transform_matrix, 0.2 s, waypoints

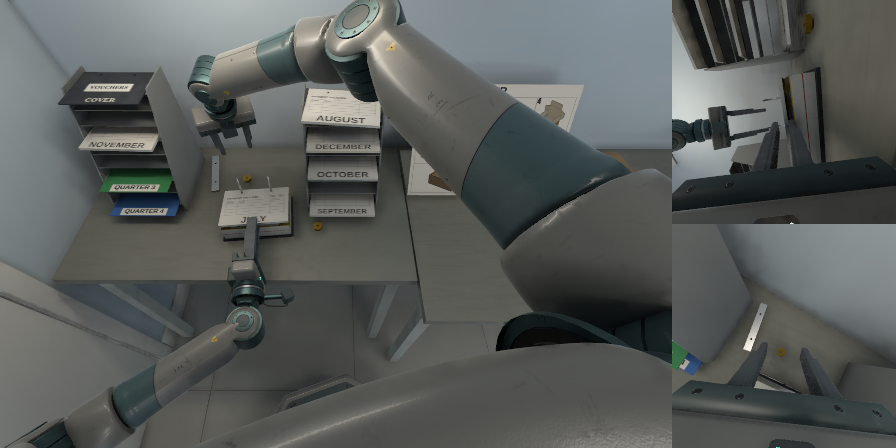R 817 34 142, 37 2 -93, 6 -100 1, 61. L 596 40 71, 98 -21 -5, -5 1 -100, 18. Base. Camera 124 -22 715, 53 -18 -83, -31 -95 0
right matrix: 0.925 0.064 0.374 0.817 0.062 -0.998 0.019 0.034 0.375 0.005 -0.927 0.142; gripper: 0.061
left matrix: -0.213 -0.051 0.976 0.596 -0.977 0.012 -0.213 0.040 -0.001 -0.999 -0.052 0.071; gripper: 0.018
base: 0.000 0.000 0.000

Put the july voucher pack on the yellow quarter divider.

right matrix: 0.925 0.064 0.375 0.817 0.061 -0.998 0.020 0.034 0.375 0.005 -0.927 0.142
left matrix: -0.214 -0.050 0.976 0.580 -0.977 0.014 -0.213 0.044 -0.003 -0.999 -0.051 0.070
